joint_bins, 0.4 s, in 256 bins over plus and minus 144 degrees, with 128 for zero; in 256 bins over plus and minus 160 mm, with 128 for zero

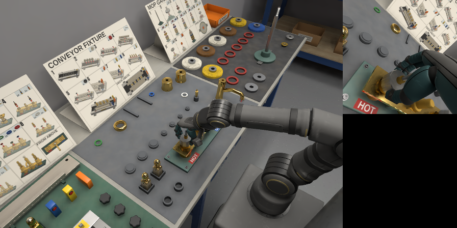R joints -5 -29 12 131 -13 45 33, 368 73 93, -1 1 -100, 99 -16 -1, 34, tips 12 17 104, 20 63 105, 5 63 105. Torso joints 353. Base. Camera 85 541 779, 41 -56 -72, -81 -59 -1

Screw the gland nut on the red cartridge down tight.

140 142 147 115 119 153 171 58 127 125 129 128 130 128 128 129 129 127 128 128 128
